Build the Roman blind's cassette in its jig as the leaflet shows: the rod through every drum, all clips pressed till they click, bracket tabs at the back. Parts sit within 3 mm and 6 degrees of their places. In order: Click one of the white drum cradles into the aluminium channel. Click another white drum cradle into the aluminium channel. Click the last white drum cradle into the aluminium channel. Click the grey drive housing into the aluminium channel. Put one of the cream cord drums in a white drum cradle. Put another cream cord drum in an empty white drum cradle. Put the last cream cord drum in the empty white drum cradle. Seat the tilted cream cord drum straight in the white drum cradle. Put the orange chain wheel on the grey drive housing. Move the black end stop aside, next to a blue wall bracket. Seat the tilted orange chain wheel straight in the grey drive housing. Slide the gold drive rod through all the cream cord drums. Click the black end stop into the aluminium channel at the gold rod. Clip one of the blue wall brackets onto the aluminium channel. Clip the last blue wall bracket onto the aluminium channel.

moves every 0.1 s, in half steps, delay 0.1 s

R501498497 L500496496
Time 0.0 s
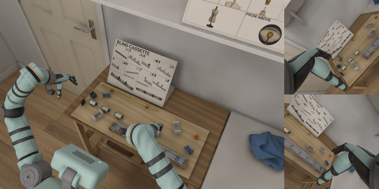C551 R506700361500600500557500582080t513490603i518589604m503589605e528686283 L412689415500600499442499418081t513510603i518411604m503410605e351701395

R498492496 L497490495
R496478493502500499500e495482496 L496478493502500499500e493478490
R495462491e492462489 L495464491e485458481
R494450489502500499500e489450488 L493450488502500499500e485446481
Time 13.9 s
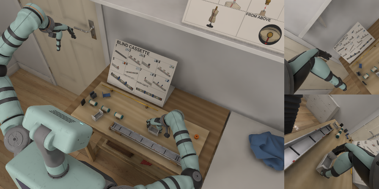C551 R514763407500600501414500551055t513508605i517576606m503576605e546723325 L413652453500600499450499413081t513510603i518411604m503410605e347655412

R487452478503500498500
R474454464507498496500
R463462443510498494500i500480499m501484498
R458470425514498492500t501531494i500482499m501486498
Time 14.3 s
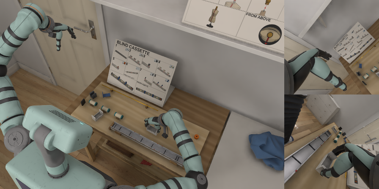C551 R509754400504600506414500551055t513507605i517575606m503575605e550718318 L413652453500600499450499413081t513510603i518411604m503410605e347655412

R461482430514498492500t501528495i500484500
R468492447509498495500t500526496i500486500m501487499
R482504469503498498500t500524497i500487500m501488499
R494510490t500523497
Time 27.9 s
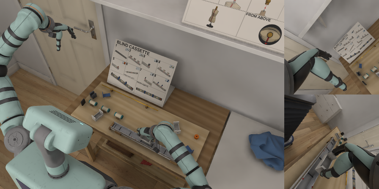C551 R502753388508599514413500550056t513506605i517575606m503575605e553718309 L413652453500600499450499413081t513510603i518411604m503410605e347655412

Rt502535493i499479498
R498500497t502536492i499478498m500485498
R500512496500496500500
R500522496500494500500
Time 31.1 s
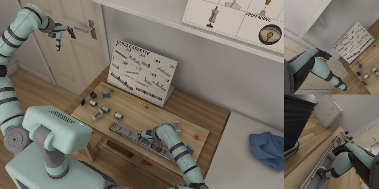C551 R502764388500600501412500548057t512504604i517574605m503574605e551723312 L413652453500600499450499413081t513510603i518411604m503410605e347655412

R501494497t500499500i500502500m500502500
R501474497t500498500i500502500m500502500
R504456502500502500500t500494499i500505500m500505500
R526460517500518500500t500490500i500512499m500510500
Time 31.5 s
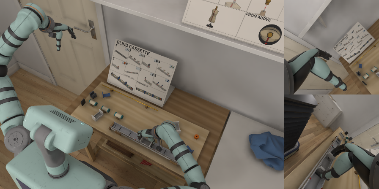C551 R503759389500600501413500548063t512501604i517578605m503577605e552720312 L413652452500600499450499413081t513510603i518411604m503410605e347655412

R552472529500536500500i500510500
R573482540500548500500i500504500m500505500
R586492547500556500500m500501500
R590496546500558500500t500501500
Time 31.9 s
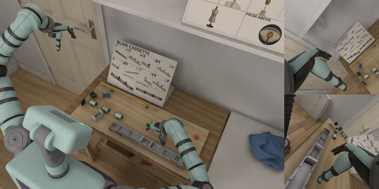C551 R515755396500600500430500571080t512493604i517586605m503586605e553716311 L413652452500600499450499413081t513510603i518411604m503410605e347655412

R588498546500560500500
R588496546501560497500
R587494544501558497500
R575498539502550499500
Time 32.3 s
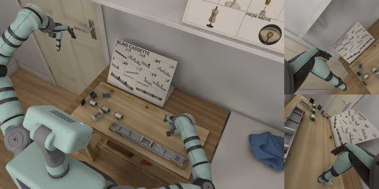C551 R537755408499600499473501596077t512494604i517583606m503586605e553713314 L413652452500600499450499413081t513510603i518411604m503410605e347655412

R558504531502538499500
R532508518501522497500
R509512504501508497500
R499508498
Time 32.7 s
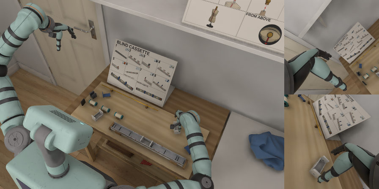C551 R545757413499600499492501600077t512494604i517583606m503586605e552714317 L413652453500600499450499413081t513510603i518411604m503410605e347655412

hold
R499498498
hold
R499500498
R497510499
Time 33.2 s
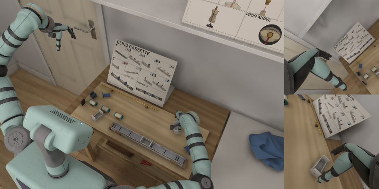C551 R545758413500600499492501600077t512494604i517583606m503586605e552715317 L413652452500600499450499413081t513510603i518411604m503410605e347655412

R496522500502502499500
R497526499
R498524497
R498518497
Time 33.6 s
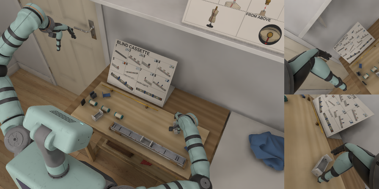C551 R545763413500600500492500600077t512494604i517583606m503586605e551718317 L413652453500600499450499413081t513510603i518411604m503410605e347655412

R497512499
R497506499
hold
hold
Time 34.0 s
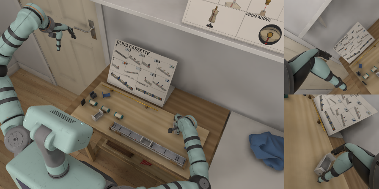C551 R545766413500600500492500600077t512494604i517583606m503586605e551719317 L413652452500600499450499413081t513510603i518411604m503410605e347655412

hold
R501500497t500507500i501499499m500494500
R502502499t500512500i501494499m500488500
Rt500512500i500494499m500488500
R499498498t500505500m500490500
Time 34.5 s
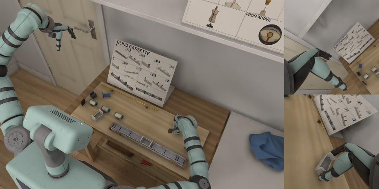C551 R545767413500600500492500600063t512502604i518578607m503578605e550719317 L413652452500600499450499413081t513510603i518411604m503410605e347655412

Ri500493499m500499500
Rt500509500i500499500m500498500
R498486497t501524498i500492501m500495500
R498474497t502536494i500484500m500490499
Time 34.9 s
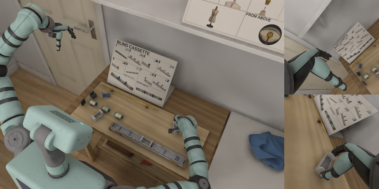C551 R545766413500600500492500600058t512504604i518575606m503575605e551719317 L413652452500600499450499413081t513510603i518411604m503410605e347655412

R497458495500498500500t503535492i499479499m500487498
R497448490500494500500t502534492i499477498m501484497
R490452471501482497500
R480462451501468495500
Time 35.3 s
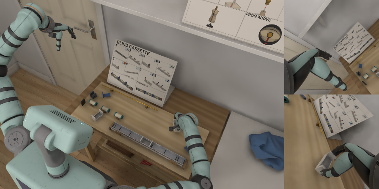C551 R544758412501600500488500599055t513508605i517576606m503576605e553714314 L413652453500600499450499413081t513510603i518411604m503410605e347655412

R473476432503456493500t502532493i500479499m500485498
R471484420503446493500t502530494i500481499m500487498
R470486415502442492500t501527495i500483499
R473484416503442493500t501525495i500484499m501488498e503494442
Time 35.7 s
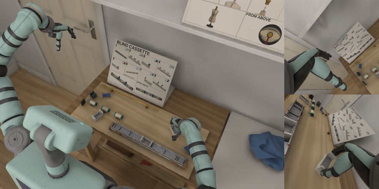C551 R539753396506600504455499589055t513507605i518575606m503575605e555711300 L413652452500600499450499413081t513510603i518411604m503410605e347655412

R475486415503442493500t501524496i500485500m501489499
R477490414504442495500t501524496i499486500
R478494420502448496500m500490499
R480498431502458496500t501526496i499485500m500489499
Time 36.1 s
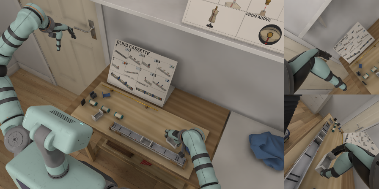C551 R534751380509599511425499566055t513507605i518575606m504575605e555709290 L413652452500600499450499413081t513510603i518411604m503410605e347655412

R486508457502476499500t501529495i500483499m500488498
R494514482500492500500t501530494i500482499m500487498
R497508495
R498500497498498501500t502530494
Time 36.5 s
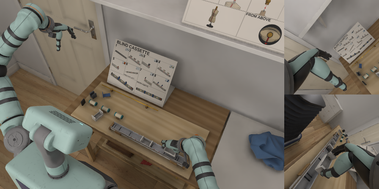C551 R532752371508599514413500549055t513507605i518575606m504575605e555707283 L413652452500600499450499413081t513510603i518411604m503410605e347655412

hold
hold
R500512496t502529495i499483499
R500524496503498501500
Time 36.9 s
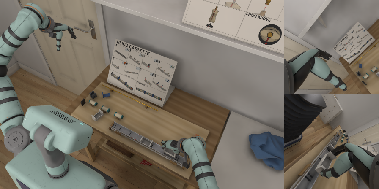C551 R532753370508599514413500549055t512507604i518575606m503575605e555708283 L413652452500600499450499413081t513510603i518411604m503410605e347655412

R500522496
R501514497t502528495i500484499m500488498
R499506494t502527495
R496502493
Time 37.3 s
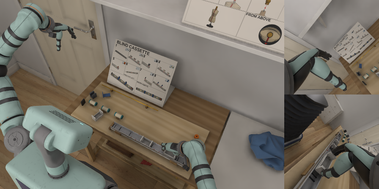C551 R532758370507599515412499548055t512507605i517575606m503575605e554710282 L413652452500600499450499413081t513510603i518411604m503410605e347655412

R497500495498500501500m501489499
R499502498493500504500t502526496i500485500
R500506504488500507500
R501508506486500508500
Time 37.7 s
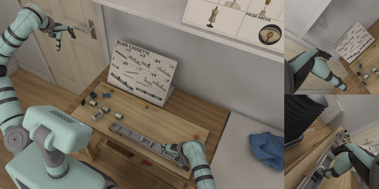C551 R532759369506599513412499548055t513507605i518575606m503575605e554711283 L413652452500600499450499413081t513510603i518411604m503410605e347655412

R500514504485500506500
R499516503487500505500t502528495i499484499
R500510500493500504500
hold
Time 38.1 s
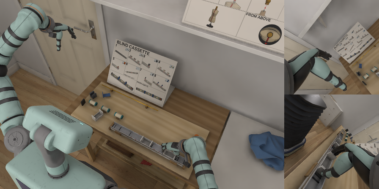C551 R532762371500600502412499548055t513507604i517575606m504575605e555713289 L413652453500600499450499413081t513510603i518411604m503410605e347655412

hold
hold
R497500499
R497502499
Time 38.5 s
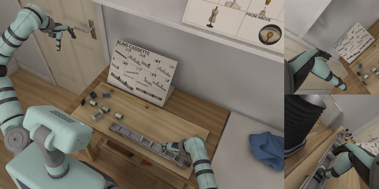C551 R532762371500600501412499548055t512507604i517575606m504575605e555713289 L413652452500600499450499413081t513510603i518411604m503410605e347655412

R497504499
R498506501
R500506500
R497508499t502527496i500486500
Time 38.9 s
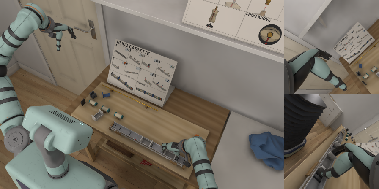C551 R532763371500600501412499548055t513506604i517574606m504575605e554714289 L413652452500600499450499413081t513510603i518411604m503410605e347655412

hold
hold
R497496499
R497488499
R497486499t502529495i500485499m500489499
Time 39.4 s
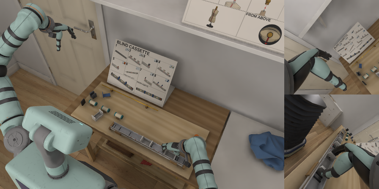C551 R532763371500600501412499548055t513506604i517574606m504575605e555714289 L413652452500600499450499413081t513510603i518411604m503410605e347655412

R496488500t502531494i500484499
R496498500
R496506500
R496510500t502530494
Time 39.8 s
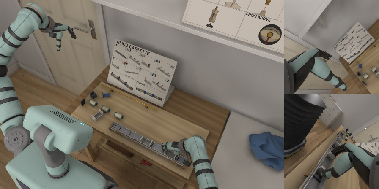C551 R532762371500600501412499548055t513506604i518574606m504574605e555714289 L413652452500600499450499413081t513510603i518411604m503410605e347655412

R496510500t502530495i499485499
hold
Rt502529496i500487500m500491499
Rt502528496i500488500
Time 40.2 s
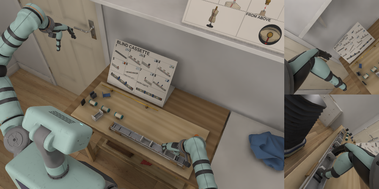C551 R532763371500600502412499548055t513505604i517573606m503574605e554714289 L413652452500600499450499413081t513510603i518411604m503410605e347655412

R497508499t502527496i500489500m500492499
Rt501524497i500490500m500493499 L499502498t500498501i500502501m500503500
R497504499t500508500i500496500m500498500 L504524495500502500500t500496501m500501500
R497500499t500499500i500501500m500501500 L508554490t500485504i500509503m500505501
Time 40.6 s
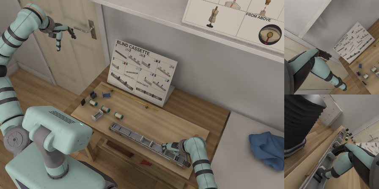C551 R532763371500600502412499548056t513505604i518574606m503574605e554714289 L413653452500600499450499413081t513509604i518412605m503412605e346656412

Rt500499500i500501500m500501500 L516586484500504500500t500498501i500503501m500503500
R497494499t500499500i500502500m500502500 L522610478500508500500i500501500
R497476499t500499500i500503500m500503500 L519620477499508498500
R499458498500502500500t500494500i500506500m500506500 L515622475499508498500
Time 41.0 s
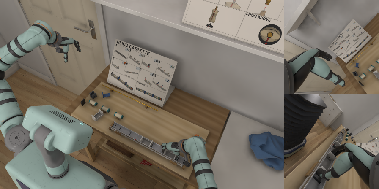C551 R532762371499600501412499548061t513502604i518575606m503575605e555713289 L417674449499600500447500415077t513505605i518416606m503415605e339664412

R499452498500514500500t500491500i500509500m500507500 L516622472500508500500
R499454498500530500500t500493500i500506500 L518622471499508498500
R501456497500542500500t500498500i500501499 L521624473499506498500
R501458497500548500500i500498500 L525628476500506500500
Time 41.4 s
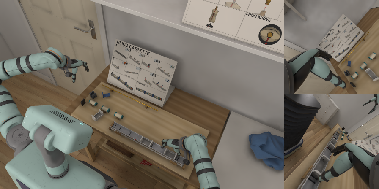C551 R532753371500600501421499562077t513494604i518584606m503582605e555706285 L422702443500600500442500419079t513506604i518415605m503415605e335671412

R499460498500550500500i500499499 L524626478500508500500
R499466498498546501500t500501500i500503498 L522624478499508498500
R499486498498532501500 L520624474499508498500e521546527
R497504499500518500500i500505498 L519622473500506500500e528552528
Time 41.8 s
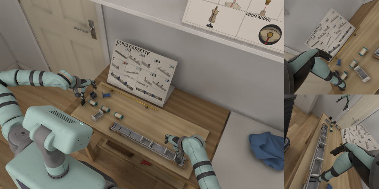C551 R532745371500600500448500585073t513495604i518580607m503583605e555697280 L427731438500600500437500422079t513506604i518415605m503415605e338680418

R499506498 L518610475500506500500
R501500497500502500500 L514596480500506500500
R499498498 L507562489
L500530496
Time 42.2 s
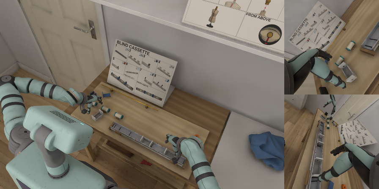C551 R532747371500600500453500588073t513496604i517581607m503583605e555697280 L431755434499600499434499425079t513506604i518415605m503415605e343692422

L499510498
hold
hold
hold
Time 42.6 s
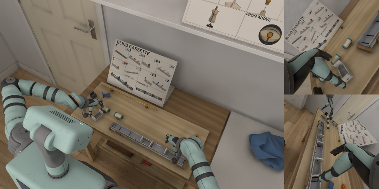C551 R532747371500600500453500588073t513496604i517581607m503583605e555697280 L431757434500600499434499425079t513506604i518415605m503415605e344693423

hold
L497496499
L497494499
hold
hold
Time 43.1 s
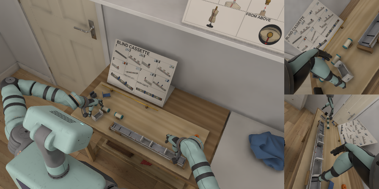C551 R532747371500600500453500588073t513496604i517581607m503583605e555698280 L431757434500600499434499425079t513506604i518415605m503415605e343693423

hold
L499510498500502500500
L502524499500504500500
L502532499
L500532500501502497500
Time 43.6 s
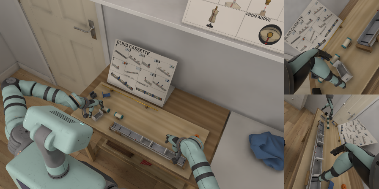C551 R532747371500600500453500588073t513496604i517581607m503583605e555698280 L431759434500600499433499426079t513506604i518415605m503415605e344694423

L499524498
L497514499
hold
hold
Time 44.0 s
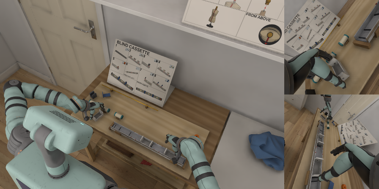C551 R532747371500600500453500588073t513496604i517581607m503583605e555697280 L431765434501600499432500427079t513506604i518415605m503415605e344698423

hold
L499502498t500494500i500506500m500506500
L499506498t500489500i500511500m500511500
L499504498t500489500i500511500m500512500
Lt500490500i500509500m500510500
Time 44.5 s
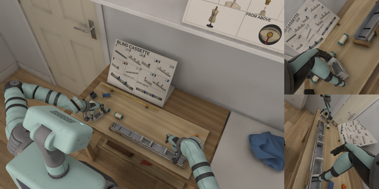C551 R532747371500600500453500588073t513496604i517581607m503583605e555698280 L431767434501600499432500426063t513499605i518423606m504423605e344699423

Li500504500m500502500
L499496498t501481499i500511500m500505499
L499486498t502467495i499519498m500509498
L499474498t502466494i499521498m500511498
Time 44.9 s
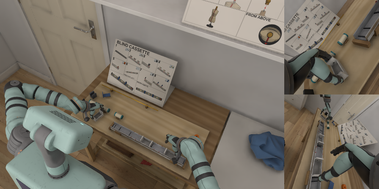C551 R532747371500600500453500588073t513496604i517581607m503583605e555698280 L431766434501600500432500427056t513495605i518426605m503426605e344699423

L499462498501502502500t502465493i499524497m500514498
L502454496501504502500
L516456488501516502500
L529466478503528501500
